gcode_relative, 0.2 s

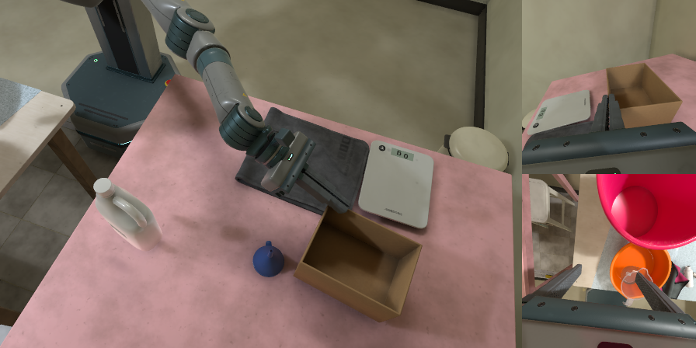R 672 74 236, 0 0 -100, 0 -100 0, 128. L 609 1040 134, 15 90 -41, 99 -16 0, 3. Camera 963 944 795, -48 -11 -87, -32 95 6

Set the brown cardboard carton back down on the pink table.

T2 G91 G1 X1.6 Y-0.3 Z-9.2 A0.0 B0.0 C0.0 S0.5
